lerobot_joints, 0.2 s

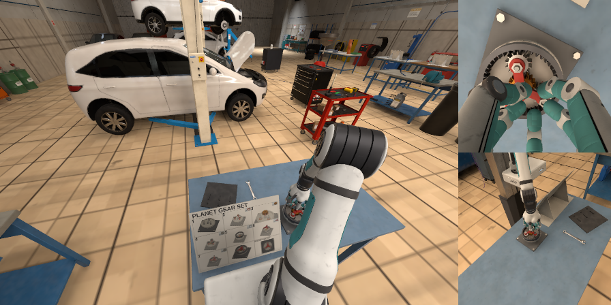R joints 40 28 117 0 35 -12, 415 -297 124, 0 0 -100, 88 -48 0, 22, tips 0 -19 147, 18 -6 146, 11 15 146, -11 15 146, -18 -6 147. Torso joints 805. Base. Camera 26 165 883, 76 -18 -63, -23 -97 0
{"j1.pos": 40.1, "j2.pos": 27.8, "j3.pos": 117.4, "j4.pos": 0.3, "j5.pos": 34.8, "j6.pos": -11.8, "grip.pos": 14, "thumb_x.pos": 0.0, "thumb_y.pos": -19.0, "thumb_z.pos": 146.7, "index_x.pos": 18.4, "index_y.pos": -6.0, "index_z.pos": 146.4, "middle_x.pos": 11.1, "middle_y.pos": 15.4, "middle_z.pos": 146.4, "ring_x.pos": -11.2, "ring_y.pos": 15.1, "ring_z.pos": 146.5, "little_x.pos": -18.0, "little_y.pos": -5.6, "little_z.pos": 146.6, "t1.pos": 805.0, "forward.pos": 0.0, "left.pos": 0.0, "turn_left.pos": 0.0}

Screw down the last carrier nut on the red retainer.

{"j1.pos": 39.9, "j2.pos": 28.8, "j3.pos": 116.4, "j4.pos": 0.2, "j5.pos": 34.9, "j6.pos": -37.5, "grip.pos": 14, "thumb_x.pos": 0.0, "thumb_y.pos": -18.6, "thumb_z.pos": 146.4, "index_x.pos": 18.2, "index_y.pos": -6.0, "index_z.pos": 146.4, "middle_x.pos": 11.1, "middle_y.pos": 15.5, "middle_z.pos": 146.4, "ring_x.pos": -11.8, "ring_y.pos": 15.3, "ring_z.pos": 146.9, "little_x.pos": -17.6, "little_y.pos": -5.9, "little_z.pos": 146.6, "t1.pos": 805.0, "forward.pos": -0.1, "left.pos": 0.0, "turn_left.pos": 0.0}
